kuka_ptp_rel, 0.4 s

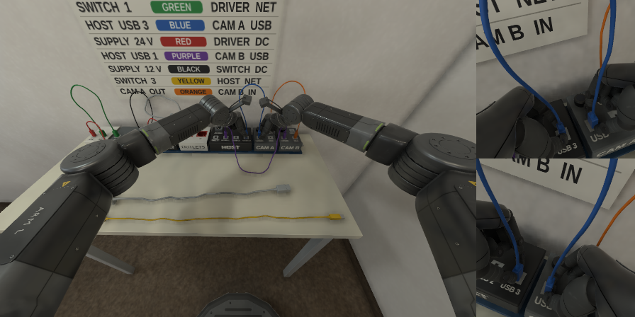R joints 100 27 -94 65 79 -45 53, 714 -97 67, 3 37 -93, 100 -2 2, 3, tips 17 34 124, 20 59 125, 6 45 63, -10 43 56, -22 41 51. L joints 94 13 -82 58 67 -48 60, 716 -28 78, 4 -46 -89, -100 -1 -5, 4, tips 17 -33 124, 16 -58 126, 7 -45 63, -10 -43 56, -22 -42 51. Torso joints 182. Base. Head 0 35. Camera 158 0 468, 72 0 -70, 0 -100 0

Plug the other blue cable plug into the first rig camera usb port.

R: GRIP(0.0)
L: GRIP(0.0)
